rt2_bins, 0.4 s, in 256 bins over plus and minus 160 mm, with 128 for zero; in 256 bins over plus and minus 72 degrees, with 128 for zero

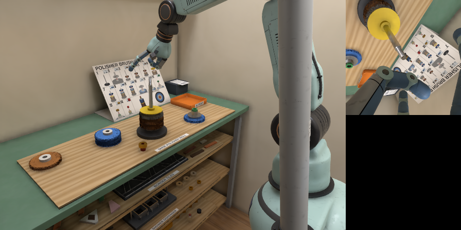R 539 -7 299, 45 0 -89, 89 -1 45, 115, tips 0 28 102, 73 42 146, -73 42 146. Base. Camera -182 671 535, 61 -68 -40, -75 -67 0

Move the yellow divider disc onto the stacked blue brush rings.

0 125 120 128 128 128 127 49 128 128 127 128 128 128 128 128 128 128 128 128
